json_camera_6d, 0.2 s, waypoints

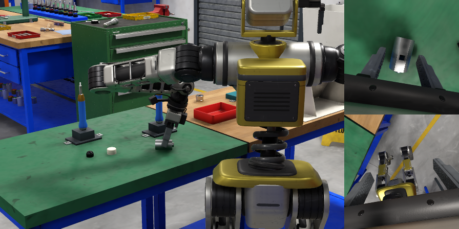R 417 -276 1793, 1 95 30, 100 1 -8, 110. L -23 89 1917, -29 91 30, 6 -30 95, 58. Base. Camera 689, -1 -95 -30
{"right": {"position": [0.417, -0.276, 1.793], "rotation": [0.078, -0.298, 0.951, 0.997, 0.013, -0.077], "gripper": 0.110}, "left": {"position": [-0.023, 0.089, 1.917], "rotation": [-0.956, -0.291, -0.032, 0.059, -0.297, 0.953], "gripper": 0.058}, "base": [0.000, 0.000, 0.000]}

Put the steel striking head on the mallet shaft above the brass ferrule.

{"right": {"position": [0.416, -0.276, 1.793], "rotation": [0.077, -0.298, 0.951, 0.997, 0.013, -0.077], "gripper": 0.110}, "left": {"position": [-0.024, 0.102, 1.921], "rotation": [-0.956, -0.291, -0.031, 0.060, -0.298, 0.953], "gripper": 0.058}, "base": [0.000, 0.000, 0.000]}
